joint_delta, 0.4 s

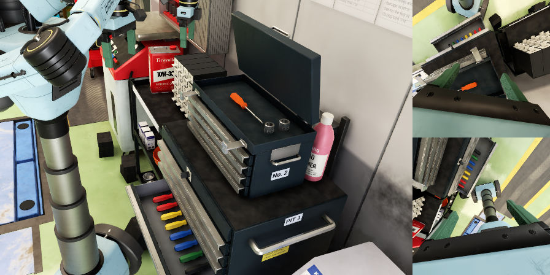R joints 112 8 -68 99 -63 110 -79, 291 21 1439, 0 0 -100, 0 -100 0, 110. L joints -15 125 33 108 -54 91 -140, 360 350 1403, 1 -1 -100, -13 99 -1, 93. Torso joints 505. Camera 847 -816 1825, -26 79 -56, 93 35 6

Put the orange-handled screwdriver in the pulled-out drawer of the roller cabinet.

R500499500499500500500500 L448552465452511396728488
